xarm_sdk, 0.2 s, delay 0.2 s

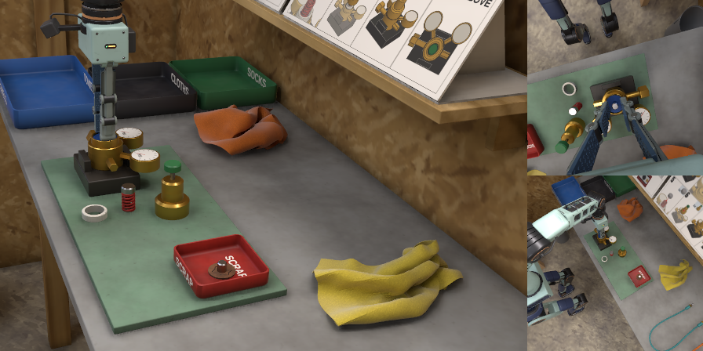R 531 64 118, -1 0 -100, 1 100 0, 25. Camera 229 -1071 609, 43 79 -44, 89 -45 7
arm.set_servo_cartesian([531.0, 63.5, 118.0, 179.8, -0.5, 179.2])
arm.set_gripper_position(152)

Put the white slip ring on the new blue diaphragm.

arm.set_servo_cartesian([527.5, 54.3, 140.1, 179.8, -0.5, 179.2])
